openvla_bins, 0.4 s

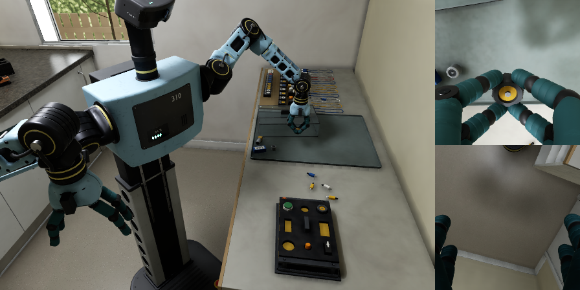R -242 158 598, 5 82 57, 99 -13 9, 112, tips 19 -66 131, 19 66 131, -19 66 131, -19 -66 131. L 360 -73 1392, 6 81 58, 98 7 -20, 8, tips 20 11 130, 19 -13 130, -19 -7 129, -19 8 129. Base. Camera 881, -5 -82 -58

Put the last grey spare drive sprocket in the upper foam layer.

128 128 128 128 128 128 255 128 128 128 128 128 128 128 128 128 128 128 128 110 168 72 128 130 129 0 128 128 128 128 128 128 128 128 128 128 128 128 128 128 128
